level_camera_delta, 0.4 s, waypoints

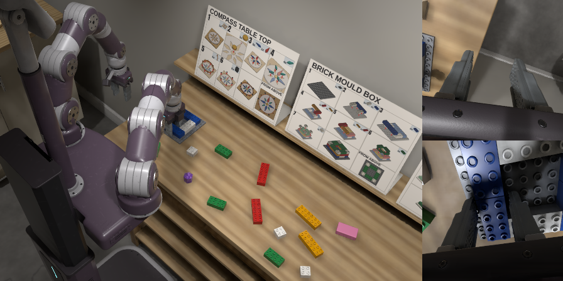R -121 1424 1327, 0 100 0, 66 0 75, 42. L -327 1317 1409, 0 100 -1, -85 1 53, 48. Base. Camera 1448, 2 75 66, 100 -2 0

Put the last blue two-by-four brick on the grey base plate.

R499479498500500500500 L500500500
